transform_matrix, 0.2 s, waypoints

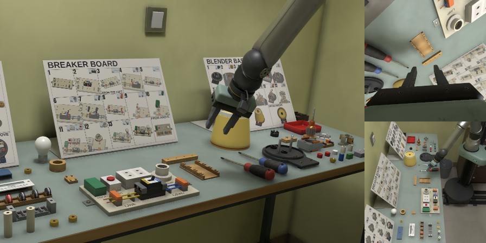R 563 -140 145, 35 -34 -87, 93 25 28, 44. Camera 601 1122 500, 5 -96 -27, -99 -7 9
matrix: -0.121 0.929 0.350 0.563 0.906 0.247 -0.342 -0.140 -0.405 0.276 -0.872 0.145; gripper: 0.044

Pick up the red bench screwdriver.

matrix: -0.237 0.890 0.389 0.550 0.847 0.385 -0.367 -0.149 -0.477 0.242 -0.845 0.139
